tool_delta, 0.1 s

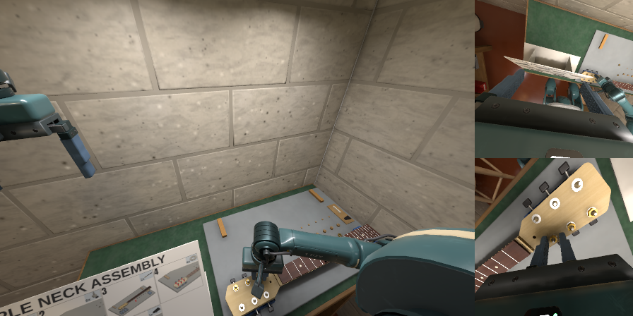R 69 583 228, -1 100 0, -100 -1 6, 22. L -315 162 198, 0 100 0, 93 0 37, 110. Base. Head -22 32. Camera 650, 0 53 85, 100 0 0

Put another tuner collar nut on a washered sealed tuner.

R499500483499500498500 L500500500 B500500500
